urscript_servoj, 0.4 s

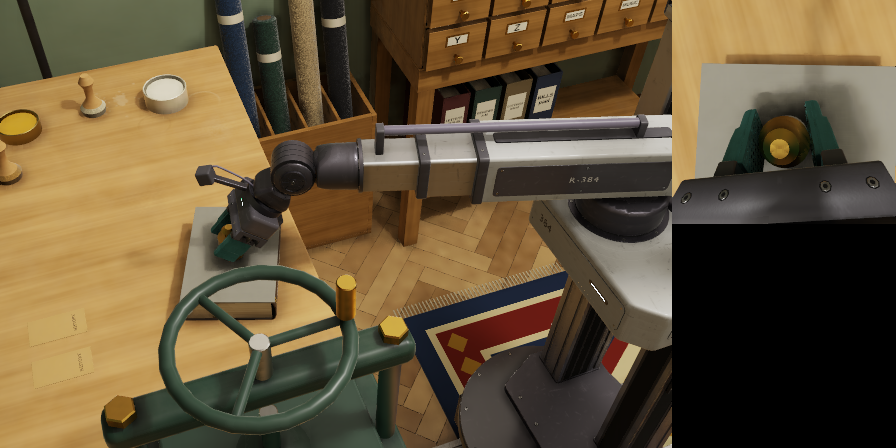R joints 18 65 67 7 -51 169, 672 -178 79, 63 -10 -77, -15 -99 0, 40. Torso joints 630. Base. Camera 797 675 1024, -24 -64 -73, -94 35 0
servoj([0.3066, 0.065, 0.067, 0.1256, -0.8880, 2.9438])
rq_move(146)
set_torso([0.630])
set_base([0.000, 0.000, 0.0000])

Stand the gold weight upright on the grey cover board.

rq_move(65)
set_torso([0.628])
